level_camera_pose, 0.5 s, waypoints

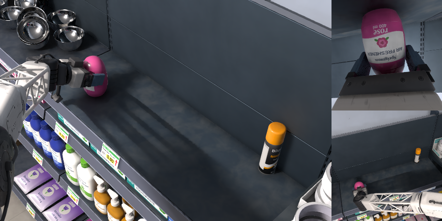R -223 869 1136, 67 43 61, -68 0 74, 83. Camera 956, 1 67 74, 100 -2 0
R444717534567543561432500574083

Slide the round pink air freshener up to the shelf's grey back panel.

R491716534567542561432500574077
